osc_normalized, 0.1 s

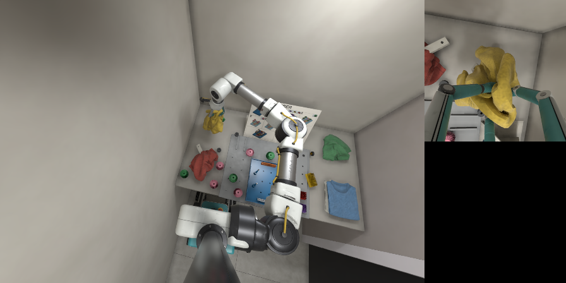R 623 92 1015, 16 11 -98, 89 -45 10, 8, tips 0 -2 197, -5 13 195, -16 -4 199. Base. Camera 46 6 1920, 40 7 -92, 16 -99 0

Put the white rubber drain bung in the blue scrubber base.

[-0.002, 0.004, -0.003, 0.003, 0.017, -0.086, 0.59, 0.000, 0.000, 0.000, 0.000, 0.000, 0.000, 0.000, 0.000, 0.000, 0.000, 0.000, 0.000]
